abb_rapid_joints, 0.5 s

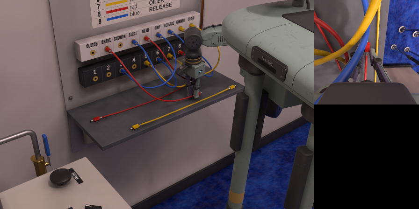R joints 55 102 -90 122 97 -88 144, 636 30 832, 2 -8 -100, -97 -23 0, 14. Torso joints 617. Base. Camera -605 657 1637, 80 -30 -53, -35 -94 -1
MoveAbsJ [54.7,101.9,-89.9,122.3,97.0,-87.5,143.8], vmax, fine, tool0;
g_MoveTo 14.3;
Set_torso [617.5];
Set_base [0.0,0.0,0.0];

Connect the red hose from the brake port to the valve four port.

MoveAbsJ [56.6,101.9,-87.3,126.9,96.9,-87.6,125.9], vmax, fine, tool0;
g_MoveTo 0.3;
Set_base [0.1,0.0,0.0];
